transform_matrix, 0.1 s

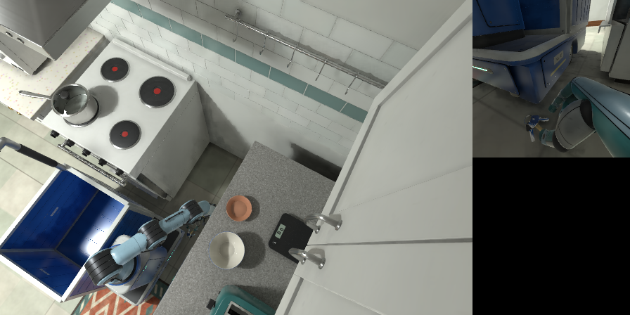R 371 324 49, 12 -61 -78, -98 -19 0, 24, tips 17 27 148, 18 84 149, 8 52 88, -12 48 79, -26 46 71. Camera 725 363 2174, -15 27 -95, 87 49 0
matrix: 0.152 -0.981 0.116 0.371 -0.767 -0.192 -0.613 0.324 0.624 0.004 -0.782 0.049; gripper: 0.024; thumb: 0.017 0.027 0.148; index: 0.018 0.084 0.149; middle: 0.008 0.052 0.088; ring: -0.012 0.048 0.079; little: -0.026 0.046 0.071

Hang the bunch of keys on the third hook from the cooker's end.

matrix: 0.144 -0.983 0.113 0.371 -0.775 -0.183 -0.605 0.311 0.615 -0.001 -0.788 0.036; thumb: 0.018 0.027 0.148; index: 0.018 0.085 0.149; ring: -0.012 0.048 0.078; little: -0.025 0.046 0.071
